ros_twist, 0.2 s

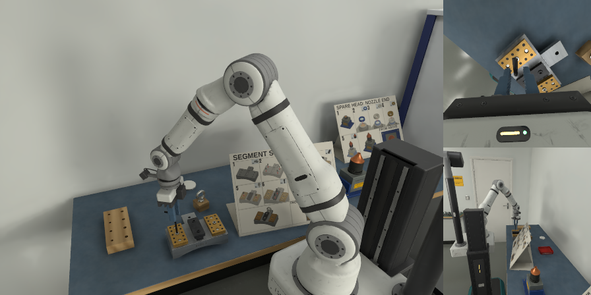R 319 -410 140, -3 3 -100, -67 -74 0, 22. Base. Camera 543 343 806, -41 -78 -47, -88 47 0

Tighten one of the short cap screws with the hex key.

twist: {linear: {x: 0.005, y: 0.005, z: -0.062}, angular: {x: 0.02, y: 0.03, z: 0.00}}
gripper: {position: 0.022}
cmd_vel: {linear: {x: 0.000, y: 0.000}, angular: {z: 0.00}}
